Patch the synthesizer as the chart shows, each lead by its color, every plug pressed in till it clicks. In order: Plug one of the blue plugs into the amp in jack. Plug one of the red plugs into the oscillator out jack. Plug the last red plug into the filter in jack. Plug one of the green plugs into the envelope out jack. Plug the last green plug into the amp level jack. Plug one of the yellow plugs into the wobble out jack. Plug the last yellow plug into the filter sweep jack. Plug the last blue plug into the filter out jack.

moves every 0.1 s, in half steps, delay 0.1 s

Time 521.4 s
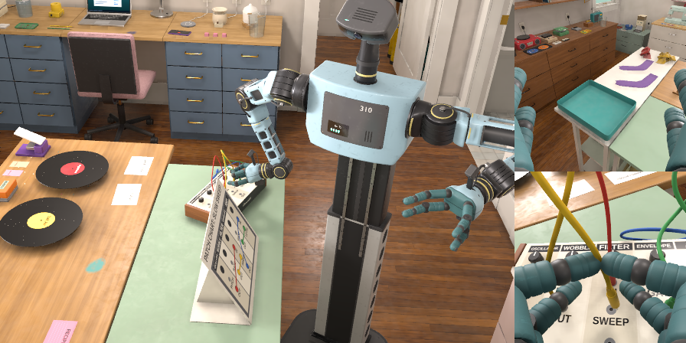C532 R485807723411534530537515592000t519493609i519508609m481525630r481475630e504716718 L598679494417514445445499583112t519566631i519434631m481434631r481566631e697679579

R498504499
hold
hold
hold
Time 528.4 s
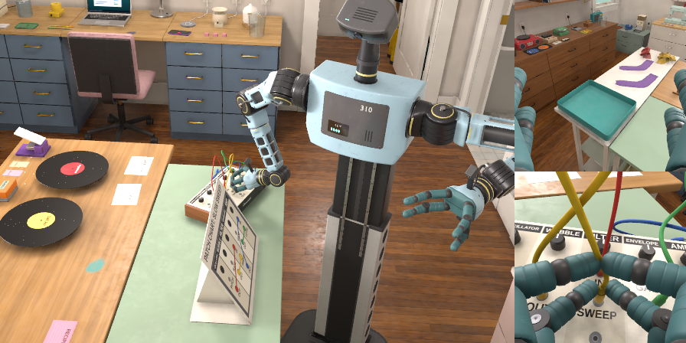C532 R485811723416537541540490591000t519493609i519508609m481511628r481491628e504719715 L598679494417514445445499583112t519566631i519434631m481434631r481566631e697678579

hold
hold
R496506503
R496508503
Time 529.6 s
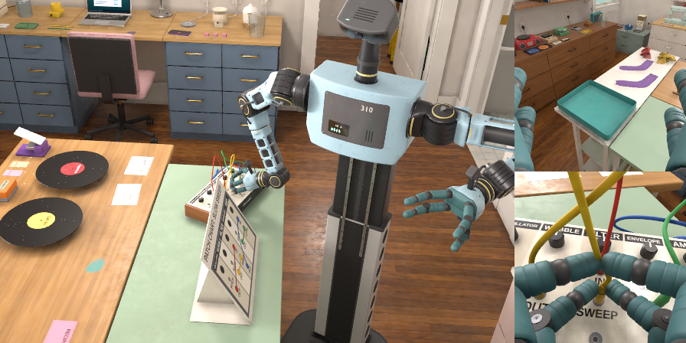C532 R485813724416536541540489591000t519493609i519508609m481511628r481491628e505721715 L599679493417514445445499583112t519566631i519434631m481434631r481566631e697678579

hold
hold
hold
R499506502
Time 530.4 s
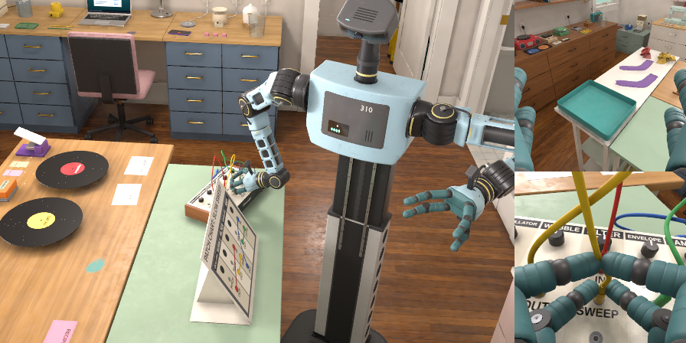C532 R485814724416536541540489591000t519493609i519508609m481511628r481491628e506721715 L598679493417514445445499583112t519566631i519434631m481434631r481566631e697678579

hold
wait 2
R497506501m500490496
R497504501
R497502501
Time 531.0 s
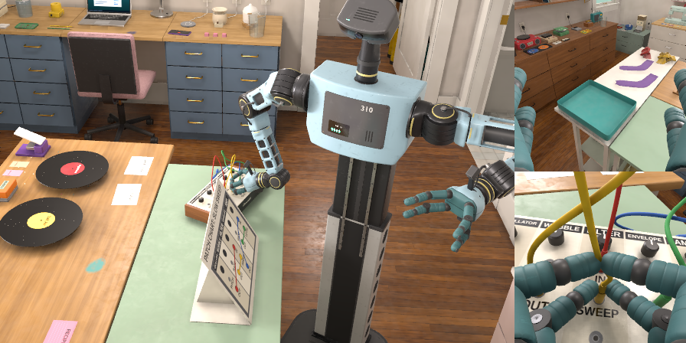C532 R485814724416536541539489591000t519493609i519508609m481511628r481491628e506721715 L599679493417514445445499583112t519566631i519434631m481434631r481566631e697678579

R499500502
R499498502
R499496502
hold
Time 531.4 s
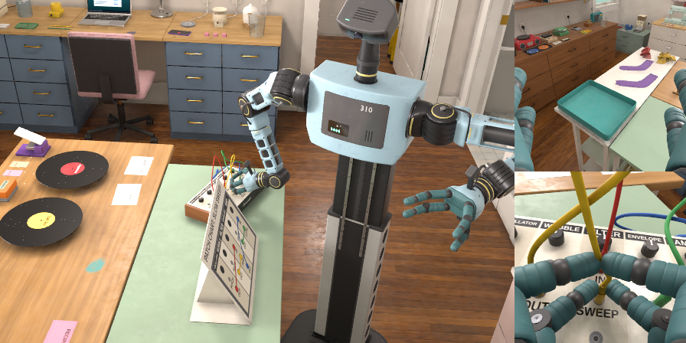C532 R485814724416537540540489591000t519493609i519508609m481511629r481491629e505721715 L598679494417514445445499583112t519566631i519434631m481434631r481566631e697678579

hold
hold
hold
Rt500482500i500520500m500510483r500489484
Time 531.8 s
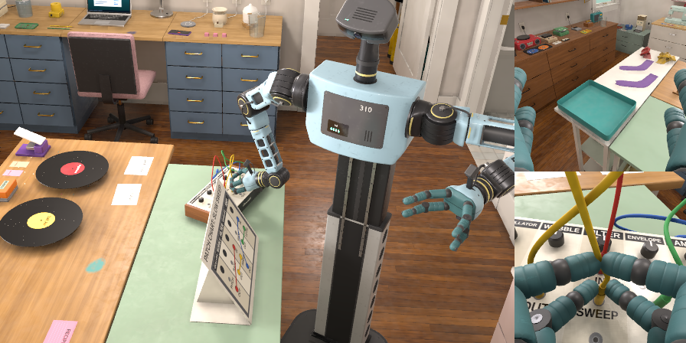C532 R485814724416537540540490591000t519493609i519508609m481511628r481491629e505720715 L598679494417514445445499583112t519566631i519434631m481434631r481566631e697678579

Rt500479499i500523499m500519474r500480471
Rt500478499i500523499m500522476r500482474
Rt500493500i500507500m500509491r500490491
Rt500499501i500501501m500501501r500497503
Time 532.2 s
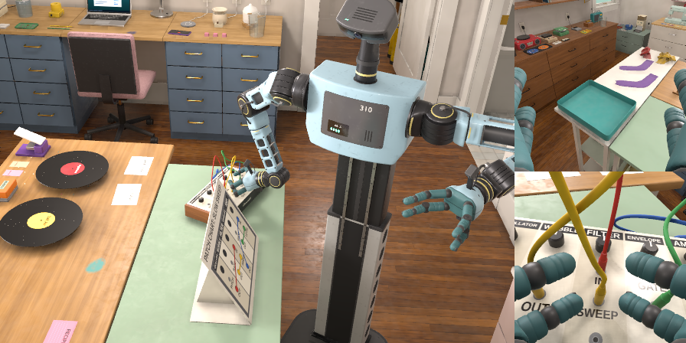C532 R485813724416537540540490591033t519476608i519525609m481521605r481479604e505720715 L598679494417514445445499583112t519566631i519434631m481434631r481566631e697678579

Rt500499501i500501501m500504505r500496505
hold
hold
R504500497
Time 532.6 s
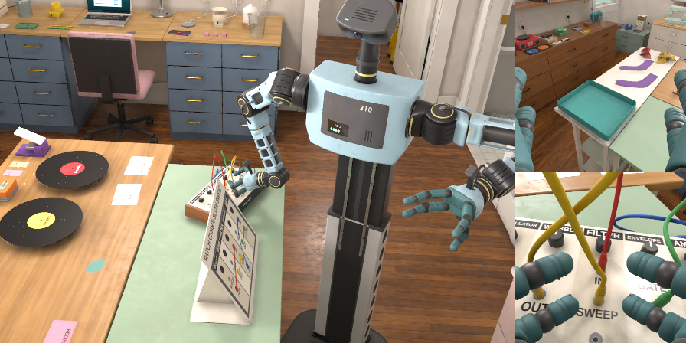C532 R485813724416537540540490591034t519475609i519525609m481525609r481475609e505720715 L598679494417514445445499583112t519566631i519434631m481434631r481566631e697678579

R512498495
R522494489e503506499
R536490484
R544488479
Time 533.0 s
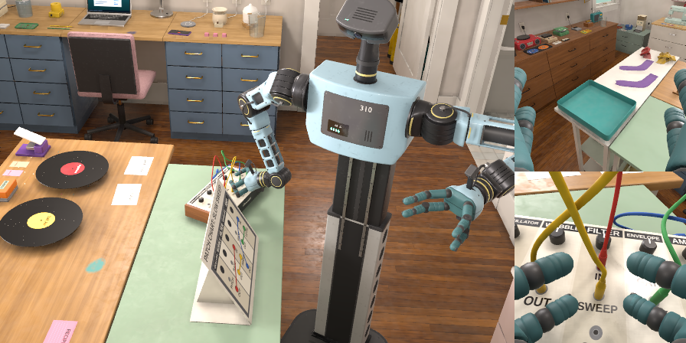C532 R487813722416537540540490591034t519475609i519525610m481525610r481475609e506721715 L598679494417514445445499583112t519566631i519434631m481434631r481566631e697679579

R548486476
R550484475
R551484474e529506509
R551482474
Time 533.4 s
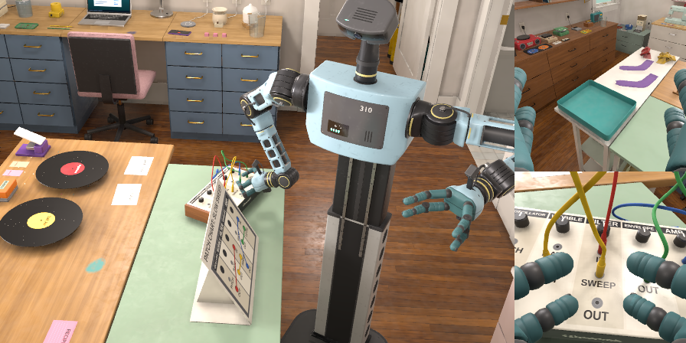C532 R495810718416537540540490591034t519475609i519525610m481525610r481475609e508722716 L598679494417514445445499583112t519566631i519434631m481434631r481566631e697679579

R550480475
R550478475
R550478475
R545480477
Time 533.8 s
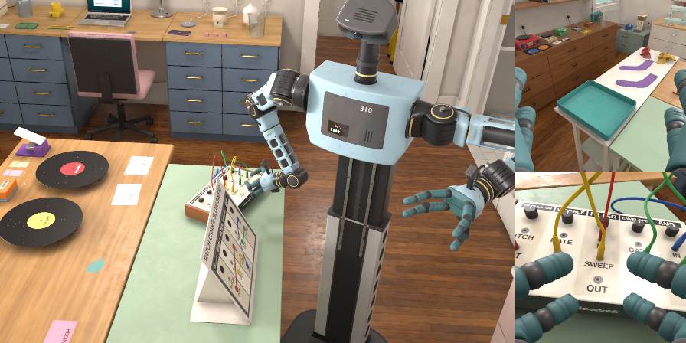C532 R503807714416537541540490591034t519475609i519525610m481525610r481475609e512722717 L598679494417514445445499583112t519566631i519434631m481434631r481566631e697679579

R538484480
R528488486e525502505
hold
hold
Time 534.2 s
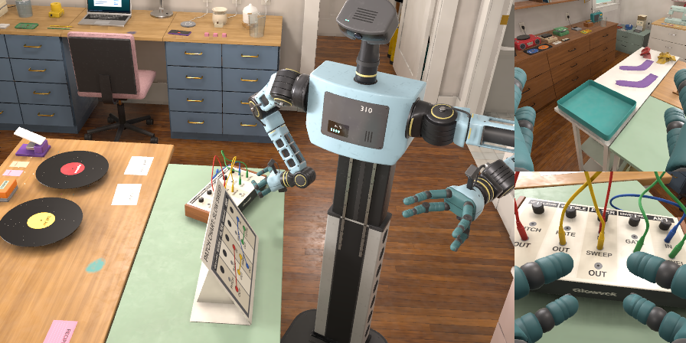C532 R508805712416537541540490591034t519475609i519525610m481525610r481475609e516723718 L598679494417514445445499583112t519566631i519434631m481434631r481566631e697679579

hold
hold
hold
B500500497
B499499487
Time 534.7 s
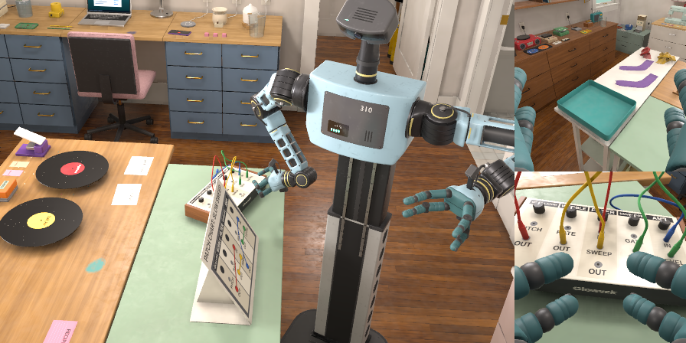C532 R508805712416537541540490591034t519475609i519525610m481525610r481475609e516723718 L598679494417514445445499583112t519566631i519434631m481434631r481566631e697679579

B497498473
B496496458
B495495445
B494494435
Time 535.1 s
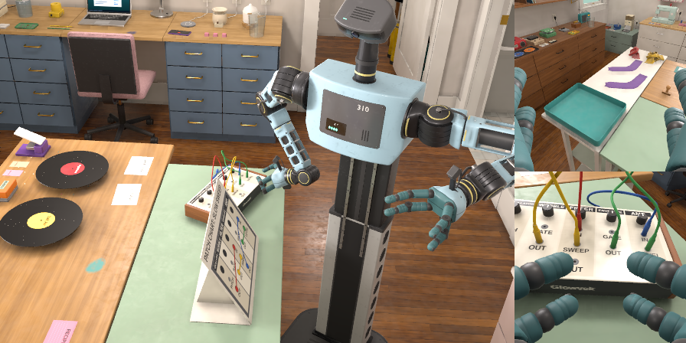C532 R515805722421537550549490586034t519475609i519525610m481525610r481475609e523723728 L581679496412514455454499589112t519566631i519434631m481434631r481566631e688679570

B493494428
B493494423
B492494421
B492493423
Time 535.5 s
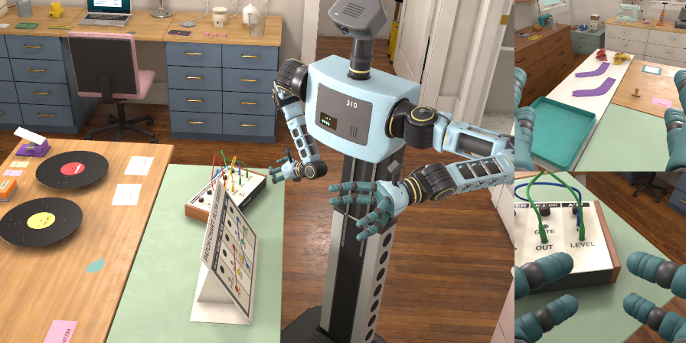C532 R531805741434537565567490574034t519475609i519525610m481525610r481475609e541723744 L547679506404514475474499597112t519566631i519434631m481434631r481566631e668679555

B493494429
B494495437
B495496447
B496496459
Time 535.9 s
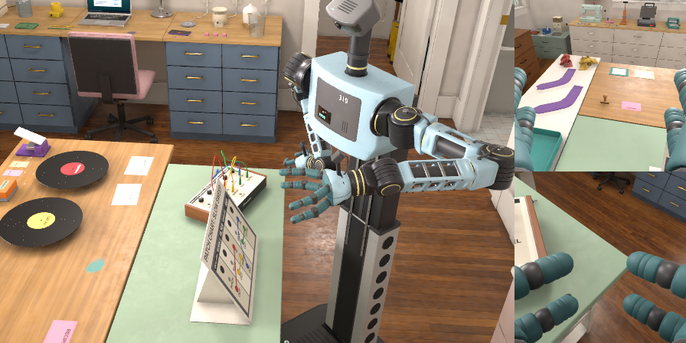C532 R548805754447537576579490560034t519475609i519525610m481525610r481475609e558723755 L520679520401514492492499600112t519566631i519434631m481434631r481566631e648679546

B498497473
hold
hold
hold
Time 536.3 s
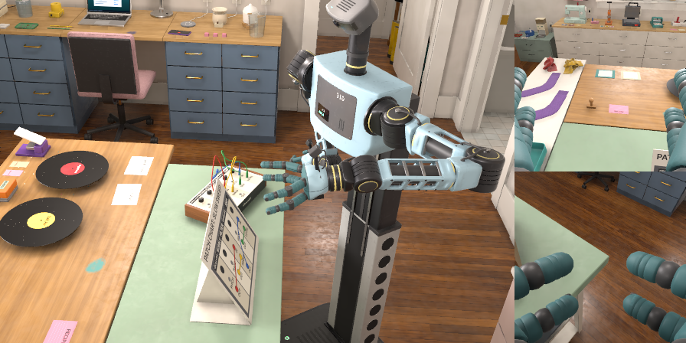C532 R552805757450537579582490557034t519475609i519525610m481525610r481475609e562723758 L513679524401514497497499600112t519566631i519434631m481434631r481566631e643679544

hold
hold
hold
hold
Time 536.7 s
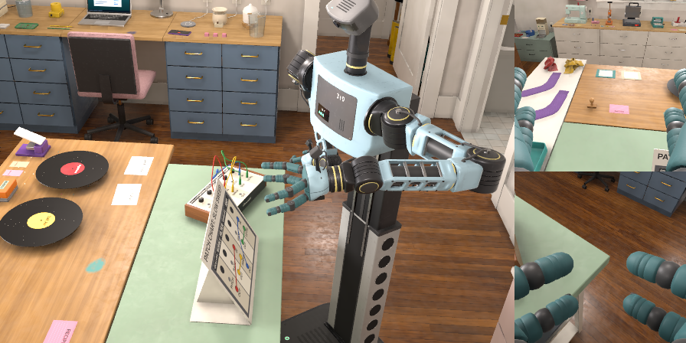C532 R552805757450537579582490557034t519475609i519525610m481525610r481475609e562723758 L514679524401514497497499600112t519566631i519434631m481434631r481566631e643679544

R496502503500494496500t500501500i500499500m500499500r500501500
R494502503500488491500t500503499i500496499m500496499r500504499
R489502508502480485500t500501500i500499500m500499500r500501500
R487502511503472479500t500502499i500496498m500496498r500504499
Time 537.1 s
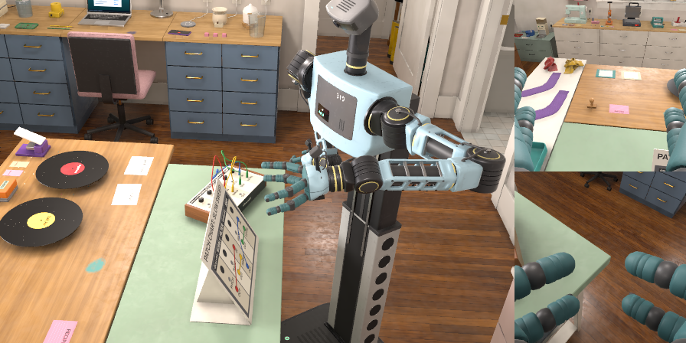C532 R551805757447539576577486562030t519477609i519523609m481523609r481477609e561722759 L514679524401514497497499600112t519566631i519434631m481434631r481566631e643679544

R485500515505468475500t500502500i500498500m500498500r500502500
R484500516506464473500t500502499i500497499m500497499r500502499
R484498516506464473500t500500501i500500501m500500501r500500501
R484498516507464472500t500501499i500498499m500497499r500503499
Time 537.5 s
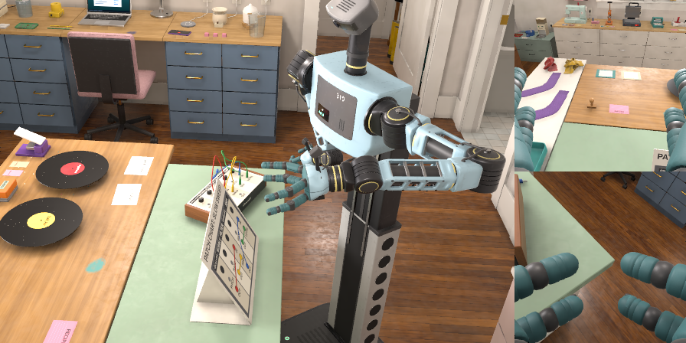C532 R549805759441544568564475572026t519478609i519521609m481521609r481479608e557719762 L514679524401514497497499600112t519566631i519434631m481434631r481566631e643679544

R486496517507464472500t500500501i500500501m500500501r500499500
R486496517508464473500t500501500r500500501
R486494517508464473500r500499501
R486494517510464474500
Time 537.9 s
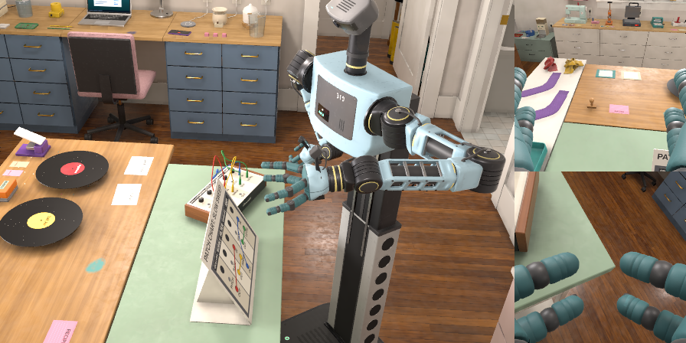C532 R547805761436550558545464582026t519479609i519521609m481521609r481479609e552715765 L514679524401514497497499600112t519566631i519434631m481434631r481566631e643679544

R488494518510464474500
R488494518510464474500
R487494520510464474500
R485492519512462475500
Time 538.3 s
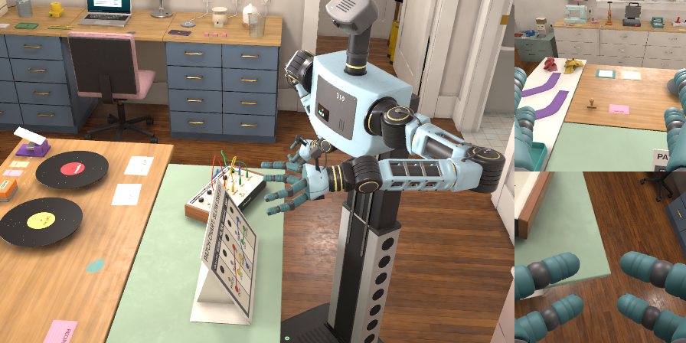C532 R545804763433557548523455586026t519479609i519521609m481521609r481479609e546711767 L514679524401514497497499600112t519566631i519434631m481434631r481566631e643679544

R482490520512462475500
R482490520512462475500
R481488522514464476500
R480488519514464476500
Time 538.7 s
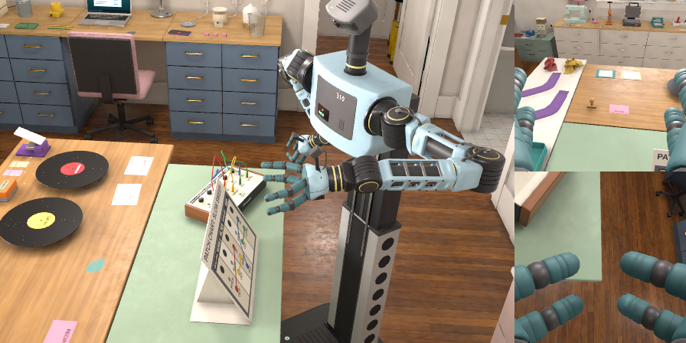C532 R542803766433563539500447585026t519479609i519521609m481521609r481479609e539706769 L513679524401514497497499600112t519566631i519434631m481434631r481566631e643679544

R478488520514464476500e443472500
R476486519514462476500
R473486519513462477500
R470484520514462478500
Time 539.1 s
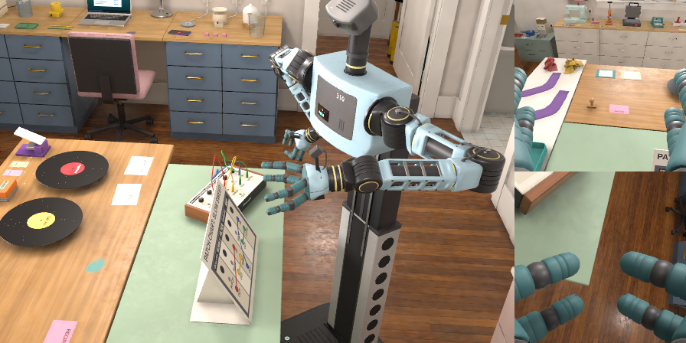C532 R539801769434569530476443579026t519479609i519521609m481521609r481479609e531701769 L513679524401514497497499600112t519566631i519434631m481434631r481566631e643679544

R469484519514462478500
R469484519514462478500
R467484518514462478500
R467484518515462476500
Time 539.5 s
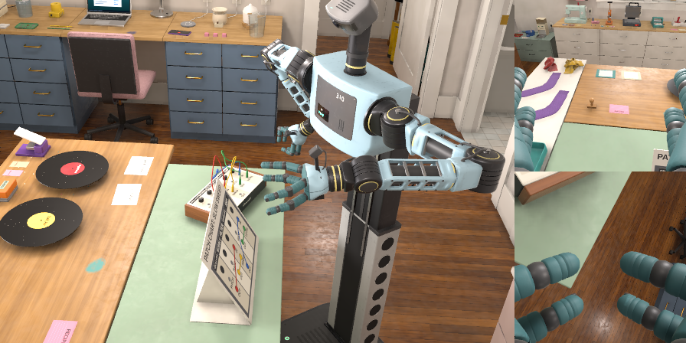C532 R534798772437575523455442567026t519479609i519521609m481521609r481479609e524695768 L513679524401514497497499600112t519566631i519434631m481434631r481566631e643679544

R466484516515464476500
R464484515515464476500
R462484515514464478500
R462484515514462478500
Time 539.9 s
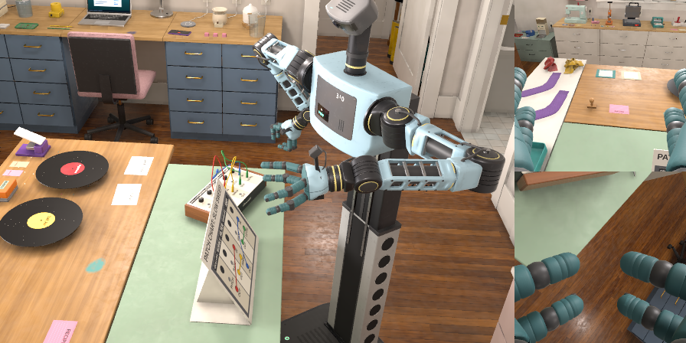C532 R529796774443580517436443552026t519479609i519521609m481521609r481479609e516689765 L513679524401514497497499600112t519566631i519434631m481434631r481566631e643679544

R462486515515462476500
R464486516515464476500
R462486515515464476500
R461486517515464476500
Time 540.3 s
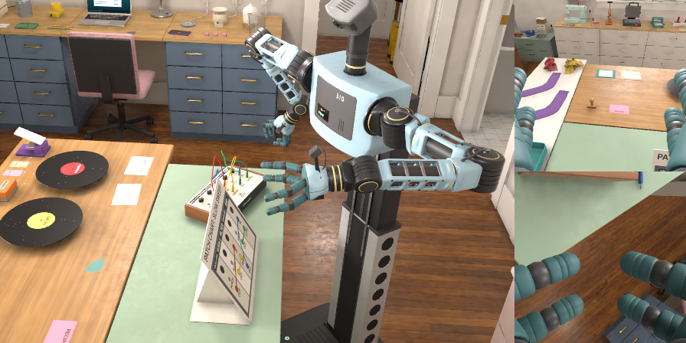C532 R523794776450586513421449534026t519479609i519521609m481521609r481479609e509683762 L513679524401514497497499600112t519566631i519434631m481434631r481566631e643679544

R459486516516464475500e464454471
R456488517515466474500
R456488517516466472500e473450474
R455486519516466472500
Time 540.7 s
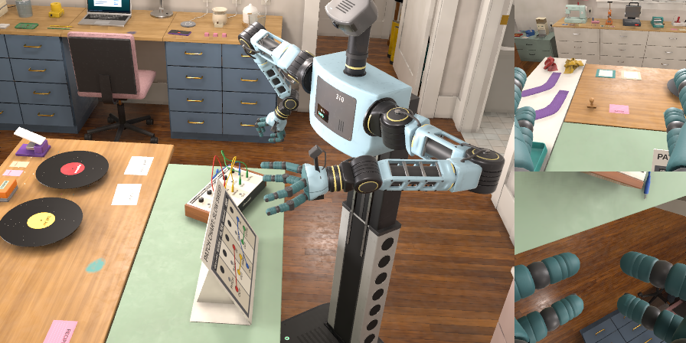C532 R517792779460591512410458514026t519479609i519521609m481521609r481479609e504676757 L513679524401514497497499600112t519566631i519434631m481434631r481566631e643679544

R454486518516466472500
R451488519514468471500
R451488519515470469500
R447488517515470469500
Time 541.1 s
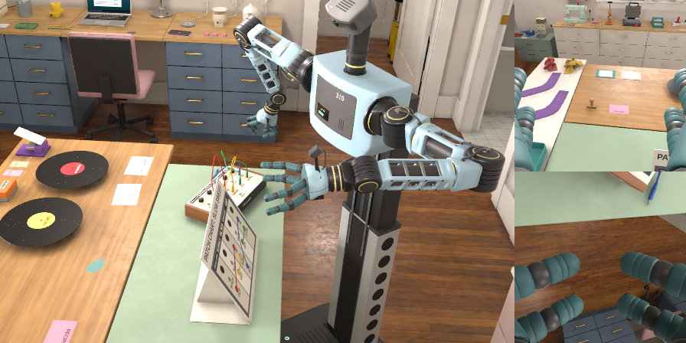C532 R510791781472595513404472495026t519479609i519521609m481521609r481479609e500669753 L513679524401514497497499600112t519566631i519434631m481434631r481566631e643678544

R446490516516470468500
R442492514514472467500
R439494512515472465500
R432494511515474465500
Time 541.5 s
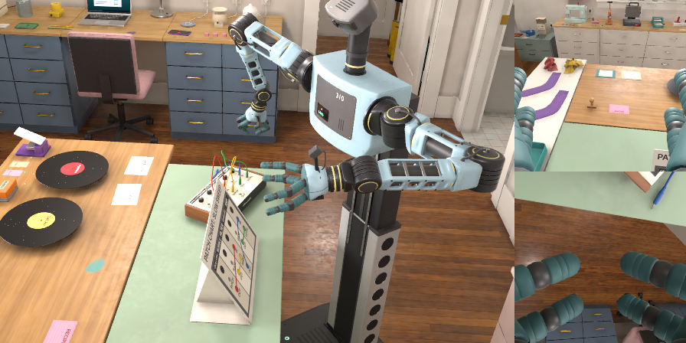C532 R501790784486597518403490478026t519479609i519521609m481521609r481479609e495665747 L513679524401514497497499600112t519566631i519434631m481434631r481566631e643678544

R422494509515478465500
R413494509514482467500
R403494510510488469500
R397492512507494474500
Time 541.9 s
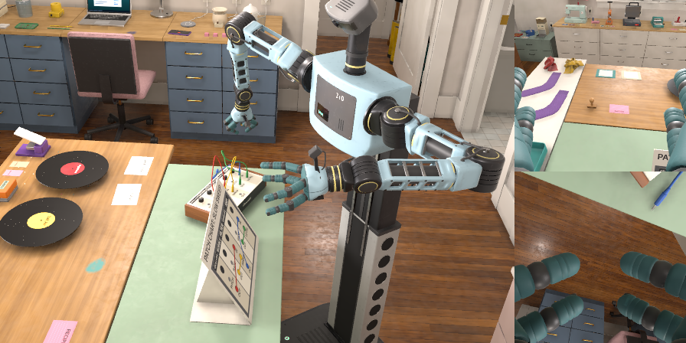C532 R489789785502597524406510468026t519479609i519521609m481521609r481479609e494663745 L513679524401514497497499600112t519566631i519434631m481434631r481566631e643678544

R396492514500500479500
R402494512491506484500
R419498506483508489500
R441500499479510493500
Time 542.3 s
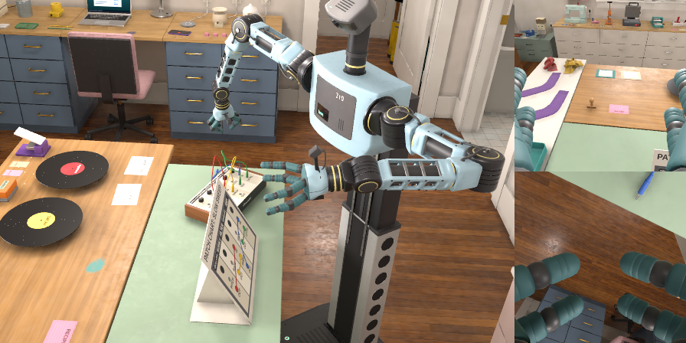C532 R473788787512597522407518468026t519479609i519521609m481521609r481479609e501668754 L513679524401514497497499600112t519566631i519434631m481434631r481566631e643678544

R465500497
hold
hold
hold
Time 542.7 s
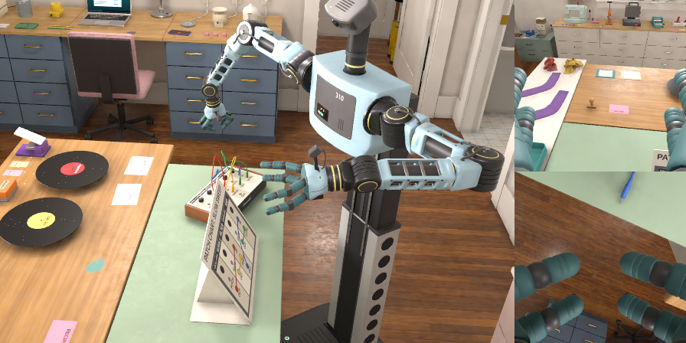C532 R469789786514598515406518470026t519479609i519521609m481521609r481479609e504672757 L513679524401514497497499600112t519566631i519434631m481434631r481566631e643678544

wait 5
R503498502
hold
hold
hold
R503500499
R503506499e498508499 L503506499e500510500
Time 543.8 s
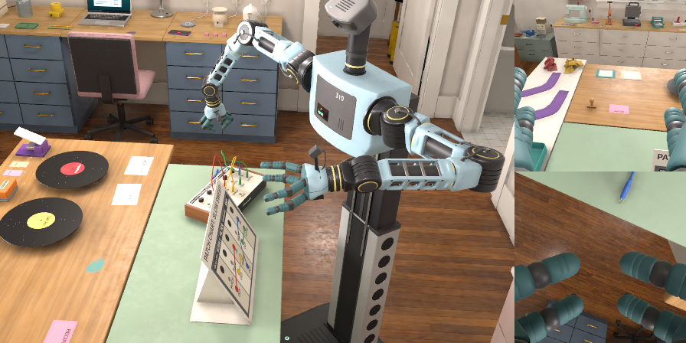C532 R469788786514598515406518470026t519479609i519521609m481521609r481479609e504672757 L513679524401514497497499600112t519566631i519434631m481434631r481566631e643678544

R503518499e498520499 L503518499e500522500
R503534499e498536499 L503534499e500538500
R503550499e500552500 L504550500e500550500
R502566501e501568503 L504566500e500558500
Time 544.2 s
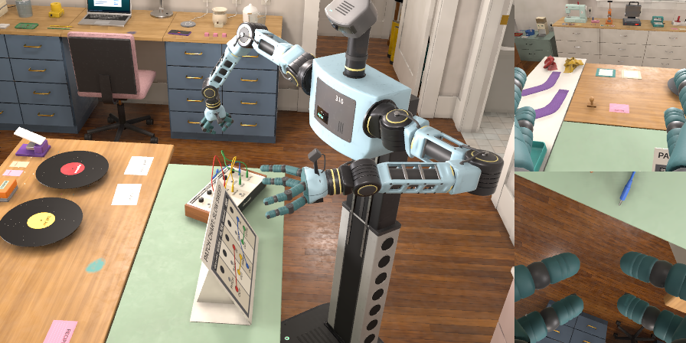C532 R469793786514598515406518470026t519479609i519521609m481521609r481479609e504677757 L513683524401514497497499600112t519566631i519434631m481434631r481566631e643683544

R502568501e501572503 L504570500e500560500
R502568501e501570503 L502568501e500562500
R502562501e500564500 L502564501e500562500
R503564499e500566500 L503564499e498564499
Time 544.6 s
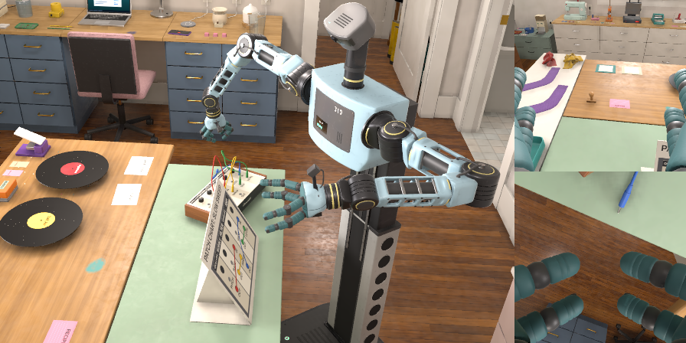C532 R469803786514598515406518470026t519479609i519521609m481521609r481479609e504687757 L513694524401514497497499600112t519566631i519434631m481434631r481566631e643692544

R503566499e500566500 L503566499e500564500
R503564499e500566500 L504564500e500566500
R502562501e500564500 L504562500e500566500
R502562501e500564500 L504562500e500564500
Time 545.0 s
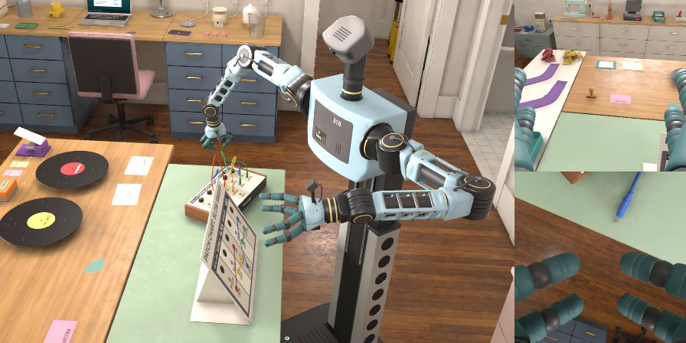C532 R469815786514598515406518470026t519479609i519521609m481521609r481479609e504697757 L513705524401514497497499600112t519566631i519434631m481434631r481566631e643702544

R502560501e500562500 L503560499e500564500
R503560499e500562500 L503560499e498564499
R503554499e497556496 L503554499e498564499
R501542498e497544496 L502542501e498556499
